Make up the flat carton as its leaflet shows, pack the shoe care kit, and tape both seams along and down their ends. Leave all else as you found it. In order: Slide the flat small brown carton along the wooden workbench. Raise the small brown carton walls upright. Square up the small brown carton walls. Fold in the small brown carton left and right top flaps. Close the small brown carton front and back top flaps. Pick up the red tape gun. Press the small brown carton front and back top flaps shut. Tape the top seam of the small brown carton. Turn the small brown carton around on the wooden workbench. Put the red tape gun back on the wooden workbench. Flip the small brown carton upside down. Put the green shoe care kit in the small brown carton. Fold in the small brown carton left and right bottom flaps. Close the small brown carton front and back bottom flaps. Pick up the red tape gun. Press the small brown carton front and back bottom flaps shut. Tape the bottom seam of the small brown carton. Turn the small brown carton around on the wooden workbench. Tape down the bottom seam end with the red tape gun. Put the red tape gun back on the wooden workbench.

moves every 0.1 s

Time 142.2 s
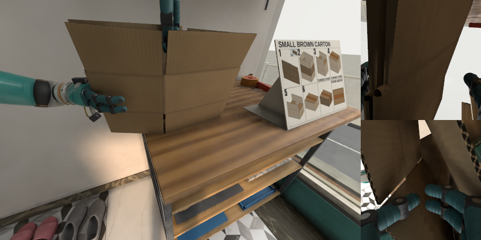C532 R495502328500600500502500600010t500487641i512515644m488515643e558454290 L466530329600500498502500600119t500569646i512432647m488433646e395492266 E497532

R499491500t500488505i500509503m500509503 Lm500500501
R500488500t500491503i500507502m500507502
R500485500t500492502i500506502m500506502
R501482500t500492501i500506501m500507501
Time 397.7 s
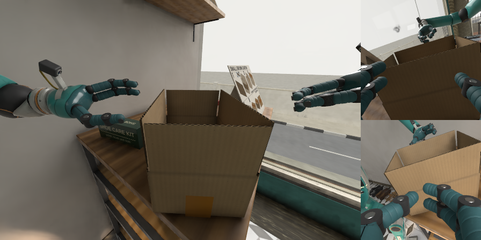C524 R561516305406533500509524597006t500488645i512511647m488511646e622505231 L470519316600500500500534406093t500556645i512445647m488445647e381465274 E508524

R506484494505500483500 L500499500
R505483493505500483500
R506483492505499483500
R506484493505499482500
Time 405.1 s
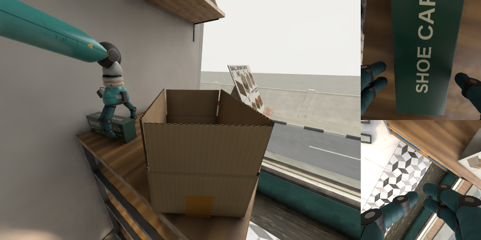C524 R575486291501597524502475597006t500488645i512511647m488511646e627459233 L447553353500600500543500591093t500555645i512446647m488446647e410473292 E508524

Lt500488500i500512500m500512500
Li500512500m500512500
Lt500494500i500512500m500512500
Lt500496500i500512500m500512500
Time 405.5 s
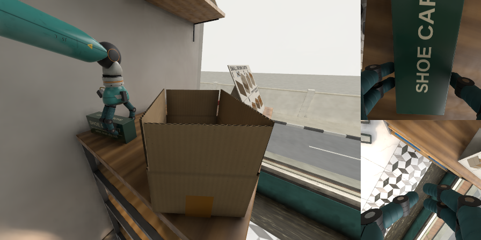C524 R575486291501597524502475597006t500488645i512511647m488511646e627459233 L447553353500600500543500591067t500544645i512460647m488460647e410473292 E508524

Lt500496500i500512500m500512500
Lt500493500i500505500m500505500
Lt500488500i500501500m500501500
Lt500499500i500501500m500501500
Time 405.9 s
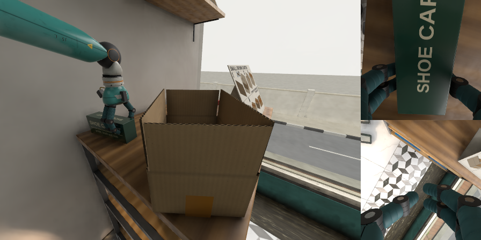C524 R575486291501597524502475597006t500488645i512511647m488511646e627459233 L447553353500600500543500591053t500537646i512466647m488467647e410473292 E508524

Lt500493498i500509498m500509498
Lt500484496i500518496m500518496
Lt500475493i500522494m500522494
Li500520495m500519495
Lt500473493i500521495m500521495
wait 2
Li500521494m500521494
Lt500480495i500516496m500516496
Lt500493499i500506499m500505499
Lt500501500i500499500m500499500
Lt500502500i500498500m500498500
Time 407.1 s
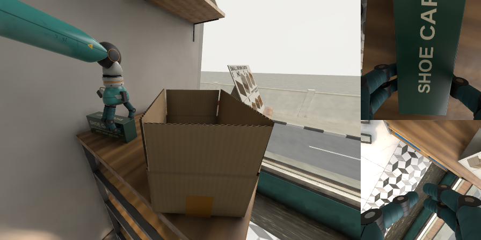C524 R575486291501597525502475597006t500488645i512511647m488511646e627459233 L447553353500600500542500591053t500539645i512469647m488469647e410473292 E508524

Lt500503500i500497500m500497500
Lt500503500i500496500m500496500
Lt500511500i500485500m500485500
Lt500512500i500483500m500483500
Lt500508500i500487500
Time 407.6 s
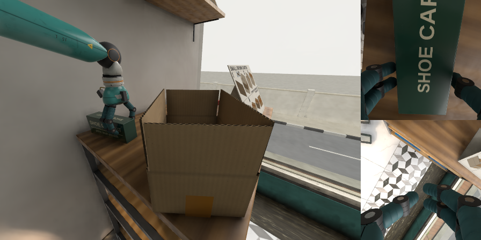C524 R575486291501597524502476597006t500488645i512511647m488511646e627459233 L447553353500600500543500591070t500546645i512459647m488460647e410473292 E508524

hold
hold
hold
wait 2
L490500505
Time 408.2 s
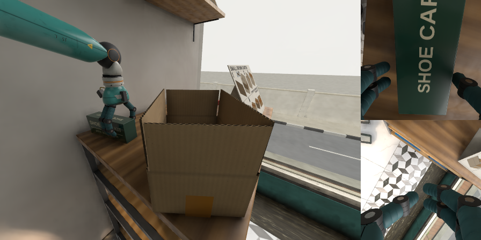C524 R575486291501597524502476597006t500488645i512511647m488511646e627459233 L447553353500600500543500591084t500551645i512450647m488450647e410473292 E508524

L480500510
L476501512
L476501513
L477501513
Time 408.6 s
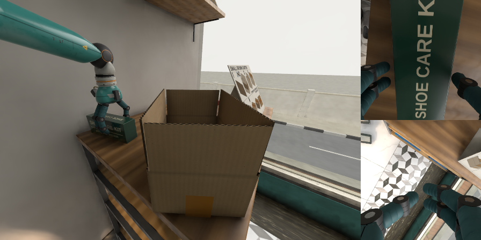C524 R575486291501597525502475597006t500488645i512511647m488511646e628459233 L438553358500600500543500591084t500551645i512450647m488450647e410475292 E508524

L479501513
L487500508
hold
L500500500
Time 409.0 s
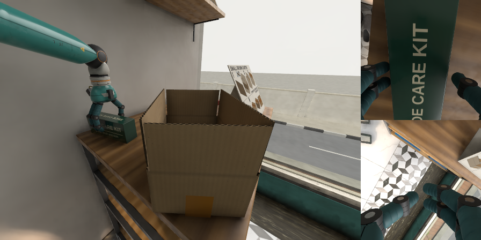C524 R575486291501597524502476597006t500488645i512511647m488511646e627459233 L432553362500600499543500591084t500551645i512450647m488450647e412476292 E508524

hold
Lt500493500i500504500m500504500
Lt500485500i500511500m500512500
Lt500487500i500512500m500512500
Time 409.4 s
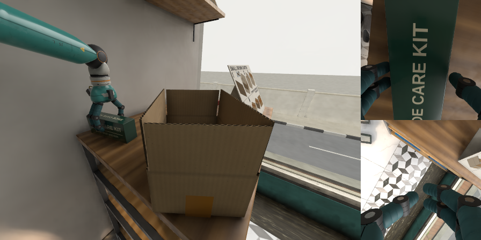C524 R575486291501597524502475597006t500488645i512511647m488511646e627459233 L432554362500600500543500591073t500544645i512454647m488454647e411476292 E508524

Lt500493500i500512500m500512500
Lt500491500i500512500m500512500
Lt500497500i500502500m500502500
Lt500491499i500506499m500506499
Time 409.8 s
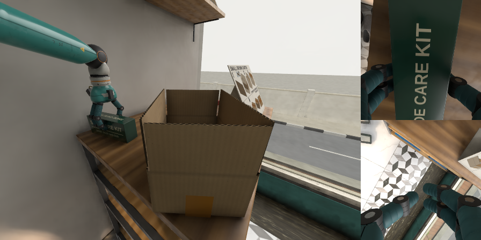C524 R575486291501597524502475597006t500488645i512511647m488511646e627459233 L432554362500600500543500591052t500534645i512465647m488465647e411476292 E508524

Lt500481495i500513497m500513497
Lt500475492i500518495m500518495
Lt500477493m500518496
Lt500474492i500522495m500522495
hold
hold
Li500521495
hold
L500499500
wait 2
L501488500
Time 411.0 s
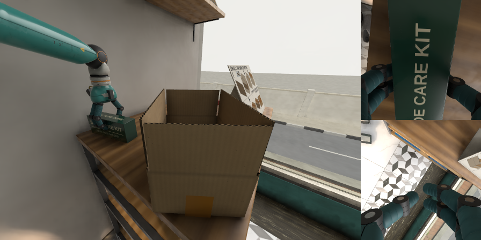C524 R575486291501597524502476597006t500488645i512511647m488511646e628459233 L432553362500600500543500591049t500533645i512466646m488467646e411476292 E508524

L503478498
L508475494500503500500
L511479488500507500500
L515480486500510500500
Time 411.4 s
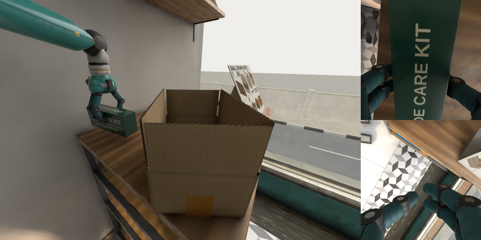C524 R575486291501597524502475597006t500488645i512511647m488511646e627459233 L435544358500600500549500587049t500533645i512466646m488467646e408470291 E508524

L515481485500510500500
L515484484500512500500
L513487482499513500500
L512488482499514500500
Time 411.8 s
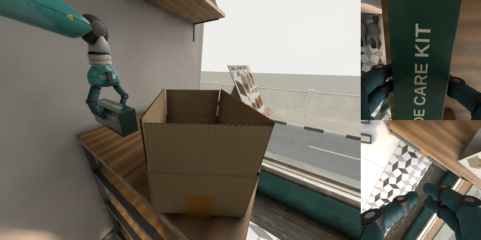C524 R575486291501597524502476597006t500488645i512511647m488511646e627459233 L442538351499600500564501577049t500533645i512467646m488467646e403465289 E508524

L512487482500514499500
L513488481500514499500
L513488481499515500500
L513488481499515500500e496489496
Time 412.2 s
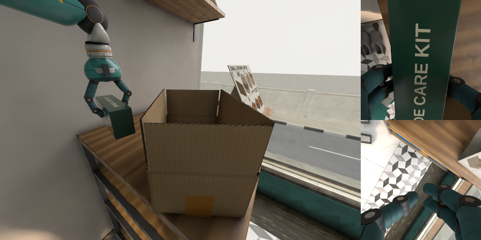C524 R575486291501597524502476597006t500488645i512511647m488511646e628459233 L447533343500600500579500561049t500533645i512467646m488467646e400461287 E508524

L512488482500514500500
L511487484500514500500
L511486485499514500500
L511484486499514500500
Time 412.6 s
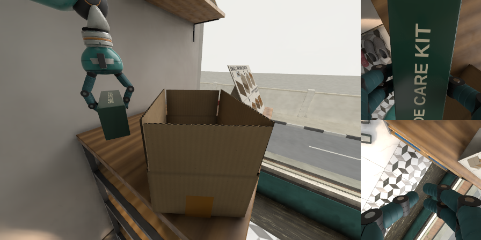C524 R575487291501597524502476597006t500488645i512511647m488511646e628459233 L452527336500600500590500543049t500533645i512467646m488467646e398457285 E508524

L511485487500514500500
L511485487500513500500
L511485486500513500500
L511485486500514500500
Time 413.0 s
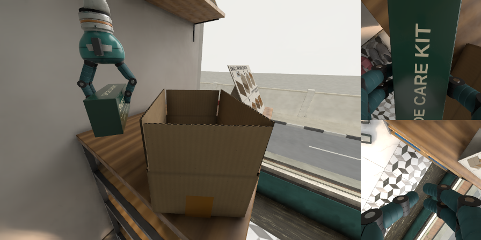C524 R575487291501597524502476597006t500488645i512511647m488511646e627459233 L456522331499600500597500526049t500533645i512467646m488467646e398454285 E508524

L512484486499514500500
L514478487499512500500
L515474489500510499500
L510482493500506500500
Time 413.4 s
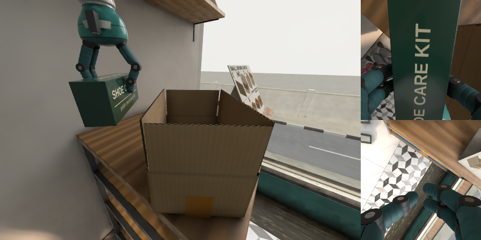C524 R575487291501597524502475597006t500488645i512511647m488511646e627459233 L462512325500600501600500506049t500533645i512467646m488467646e399451284 E508524

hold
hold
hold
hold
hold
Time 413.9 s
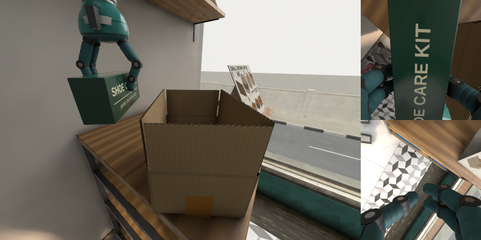C524 R575487291501597524502476597006t500488645i512511647m488511646e627459233 L462512324500600500600500506049t500533645i512467646m488467646e400450285 E508524

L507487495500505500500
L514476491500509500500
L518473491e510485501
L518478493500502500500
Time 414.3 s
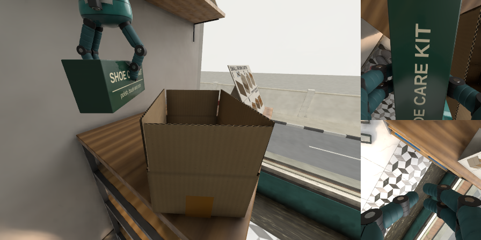C524 R575486291501597524502475597006t500488645i512511647m488511646e627459233 L467504321500600500600500498049t500533645i512467646m488467646e402446285 E508524

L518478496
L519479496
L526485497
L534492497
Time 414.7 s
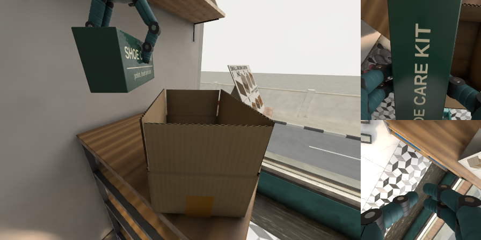C524 R575486291501597525502475597006t500488645i512511647m488511646e628459233 L476496320500600500600500497049t500533645i512467646m488467646e410443287 E508524

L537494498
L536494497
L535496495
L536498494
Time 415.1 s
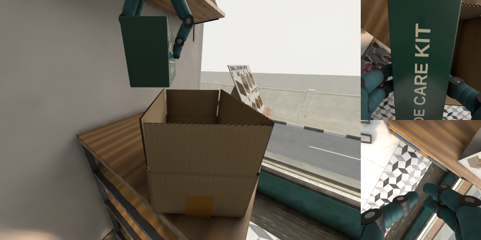C524 R575486291501597524502476597006t500488645i512511647m488511646e627459233 L490494318499600500600501497049t500533645i512467646m488467646e423442291 E508524

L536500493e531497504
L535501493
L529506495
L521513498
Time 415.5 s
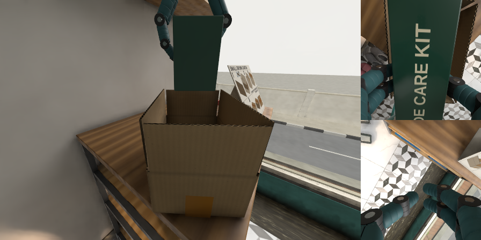C524 R575487291501597524502476597006t500488645i512511647m488511646e627459233 L507496315499600500600501497049t500533645i512467646m488467646e436442292 E508524

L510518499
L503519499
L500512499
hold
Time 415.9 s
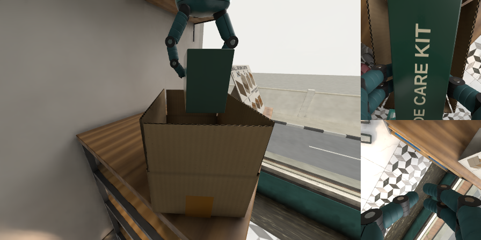C524 R575487291501597524502476597006t500488645i512511647m488511646e628459233 L510503315499600500600501497049t500533645i512467646m488467646e438445294 E508524

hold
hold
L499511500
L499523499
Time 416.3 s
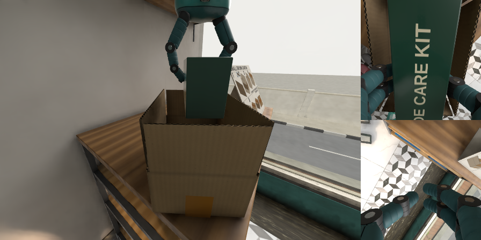C524 R575487291501597525502475597006t500488645i512511647m488511646e627459233 L509507315500600500600500497049t500533645i512467646m488467646e438446294 E508524

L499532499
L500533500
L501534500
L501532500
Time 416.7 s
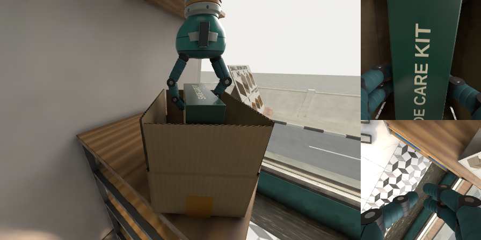C524 R575487291501597524502476597006t500488645i512511647m488511646e627459233 L510521315500600500600500497049t500533645i512467646m488467646e438454296 E508524

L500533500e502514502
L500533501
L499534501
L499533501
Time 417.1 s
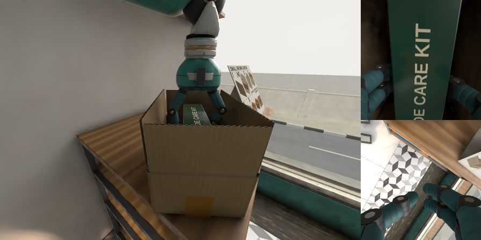C524 R575487291501597524502476597006t500488645i512511647m488511646e627459233 L509537315499600500600501497049t500533645i512467646m488467646e439461297 E508524

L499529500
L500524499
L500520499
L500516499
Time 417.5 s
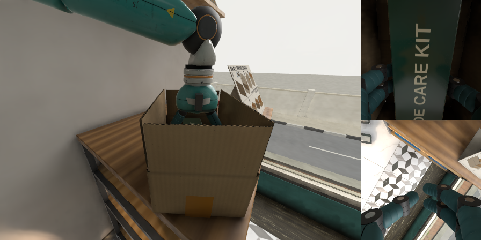C524 R575487291501597524502476597006t500488645i512511647m488511646e627459233 L509547315500600500600500497049t500533645i512467646m488467646e440468297 E508524

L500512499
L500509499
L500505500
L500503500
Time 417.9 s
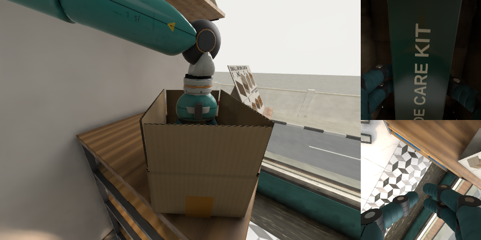C524 R575487291501597524502475597006t500488645i512511647m488511646e627459233 L509551315500600500600500497049t500533645i512467646m488467646e440470297 E508524

hold
hold
L500499500
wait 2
L500500500
L500502500
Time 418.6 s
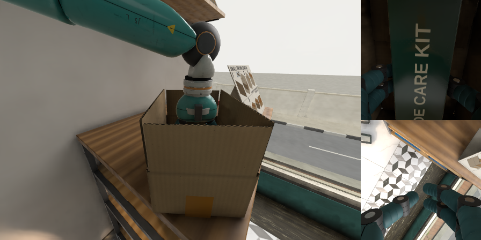C524 R575487291501597524502476597006t500488645i512511647m488511646e627459233 L509552315500600500600500497049t500533645i512467646m488467646e440471297 E508524

L500503500
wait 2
L500502500t500486497i500511498m500511498
Lt500499500i500501500m500501500
Lt500502500i500499500m500499500
Lt500503500i500498500m500498500
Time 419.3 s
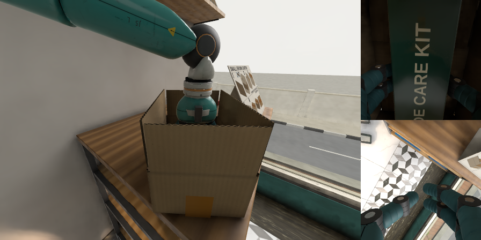C524 R575487291501597524502476597006t500488645i512511647m488511646e627459233 L509552315500600500600500497052t500535645i512465646m488465646e441471297 E508524

Lt500503500i500497500m500497500
Lt500508500i500492500m500492500
Lt500510500i500490500m500490500
Li500493500m500493500
